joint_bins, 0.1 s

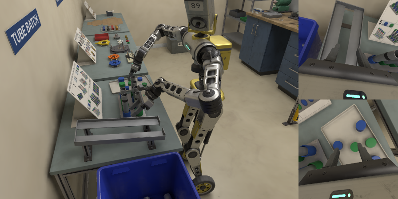R joints 78 67 -103 115 46 -60 74, 465 -308 913, 48 -8 -87, -17 -98 0, 56. L joints 66 70 -84 130 24 -66 78, 476 266 1000, 76 5 -65, 6 -100 0, 53. Torso joints 469. Base. Camera 482 1165 1665, -9 -83 -55, -99 13 -4

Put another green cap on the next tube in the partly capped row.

125 129 127 124 126 132 128 131 128 128 128 128 128 128 128 122 128 128 128 128
